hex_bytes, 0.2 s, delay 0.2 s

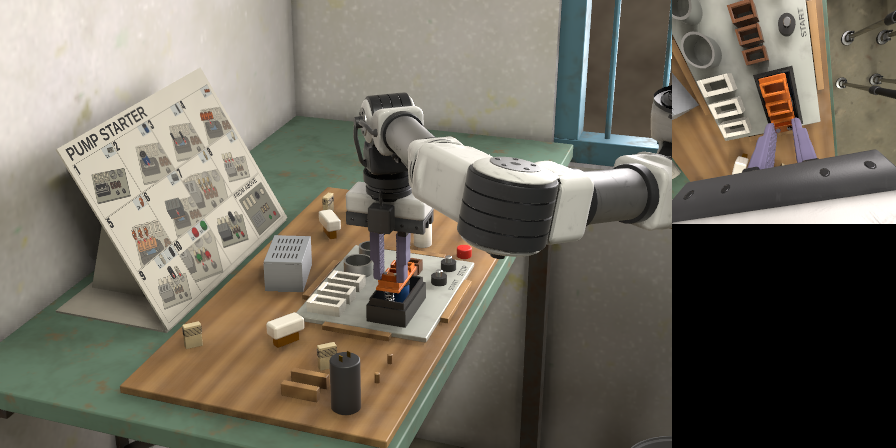R 58 696 1387, 1 100 0, 93 0 -37, 23. Camera 791, -1 41 91, 100 3 0

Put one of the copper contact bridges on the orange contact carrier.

8008008008008008009E8
